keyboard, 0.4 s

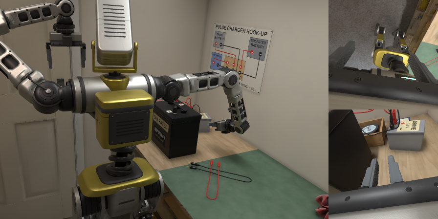R 319 595 1397, -52 32 79, 84 0 55, 20. L -361 237 1044, 0 100 0, 89 0 45, 110. Base. Camera 754, 3 35 93, 100 -7 0

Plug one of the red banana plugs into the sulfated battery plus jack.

B -117 0 -0.1
